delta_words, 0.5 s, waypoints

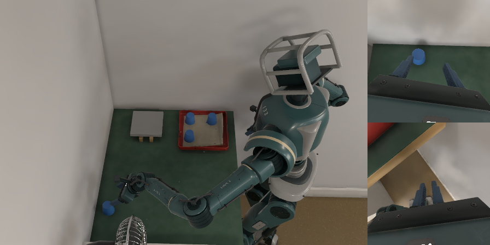R 346 1648 1389, -45 87 21, 43 0 90, 16. L -268 1511 928, -64 75 15, 24 1 97, 76. Base. Camera 2421, 1 75 66, 100 -1 0

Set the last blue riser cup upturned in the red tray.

R right 0 L left 29 down 38 near 21 tipaway 1 ccw 3 tipleft 1 close 1 B500500500
